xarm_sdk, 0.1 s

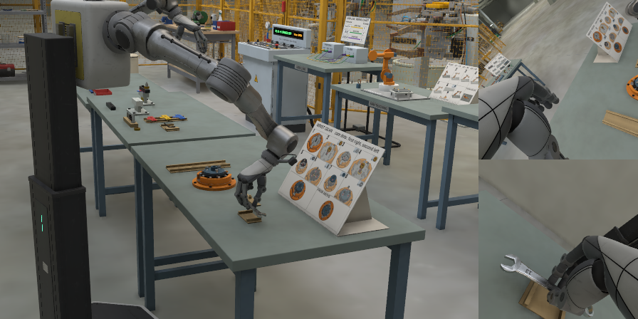R 326 -528 54, -3 3 -100, -96 28 4, 8, tips 17 38 134, 26 62 135, 6 63 135, -11 45 61. L 568 210 467, 0 0 -100, -64 77 0, 104, tips 9 10 133, 25 -112 135, 6 -113 135, -11 -113 131. Base. Camera -840 -1970 743, 59 76 -28, 79 -61 2
right.set_servo_cartesian([325.9, -528.5, 54.1, 177.8, 1.3, -106.3])
right.set_gripper_position(66)
right.move_thumb(16.5, 38.3, 134.1)
right.move_index(25.8, 62.3, 135.5)
right.move_middle(6.1, 62.9, 134.7)
right.move_ring(-10.9, 45.2, 60.9)
left.set_servo_cartesian([568.1, 209.7, 466.9, 179.8, 0.2, -140.1])
left.set_gripper_position(850)
left.move_thumb(8.8, 9.9, 133.1)
left.move_index(24.9, -112.5, 134.8)
left.move_middle(6.5, -112.6, 135.3)
left.move_ring(-11.4, -113.3, 131.3)
base.move(0.0, 0.0, 0.0)

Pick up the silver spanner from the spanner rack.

right.set_servo_cartesian([335.7, -513.7, 74.0, 177.8, 1.3, -115.9])
right.set_gripper_position(0)
right.move_thumb(18.5, 58.4, 127.1)
right.move_index(23.7, 52.1, 132.0)
right.move_middle(5.8, 54.5, 131.1)
right.move_ring(-10.9, 46.3, 60.3)
left.set_servo_cartesian([568.4, 209.7, 466.8, 179.9, 0.1, -140.1])
base.move(0.0, -0.1, 0.0)
